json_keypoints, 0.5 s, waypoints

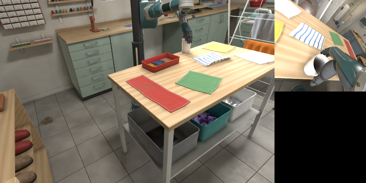R 376 -146 961, 0 1 -100, 45 -89 0, 96, tips 15 -13 123, 21 105 124, 4 106 125, -12 107 122, -28 104 102. Camera 283 -1646 1379, -21 82 -54, 98 21 -6
{"arm": {"points": [375.3, -147.0, 1080.9, 349.8, -94.3, 961.2, 401.6, -198.1, 960.6], "thumb": [15.2, -12.6, 122.8], "index": [20.7, 105.5, 124.1], "middle": [4.1, 106.0, 125.3], "ring": [-12.2, 106.9, 121.7], "little": [-28.5, 104.3, 102.3]}}

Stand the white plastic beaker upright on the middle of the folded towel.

{"arm": {"points": [375.5, -146.2, 1066.5, 350.0, -93.5, 946.8, 401.7, -197.3, 946.2], "thumb": [15.2, -7.1, 123.5], "index": [20.7, 100.5, 124.6], "middle": [4.1, 103.1, 125.3], "ring": [-12.2, 104.0, 121.7], "little": [-28.0, 102.4, 103.3]}}
